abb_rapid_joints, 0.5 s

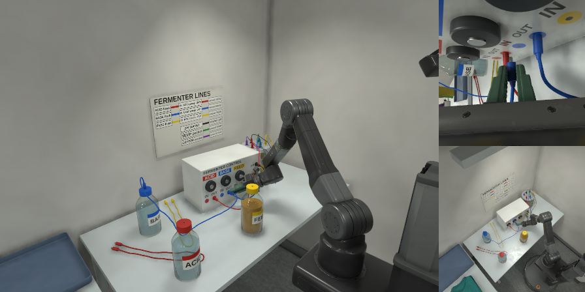R joints 25 54 85 89 56 -67, 637 -65 861, 67 60 -43, -2 -56 -83, 12. Torso joints 430. Base. Camera -205 795 1537, 70 -64 -33, -68 -73 -3
MoveAbsJ [24.8,53.9,84.7,88.8,56.1,-66.6], vmax, fine, tool0;
g_MoveTo 12.0;
Set_torso [430.0];
Set_base [0.0,0.0,0.0];

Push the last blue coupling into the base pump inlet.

MoveAbsJ [24.6,53.9,84.7,89.0,56.0,-66.7], vmax, fine, tool0;
g_MoveTo 0.3;
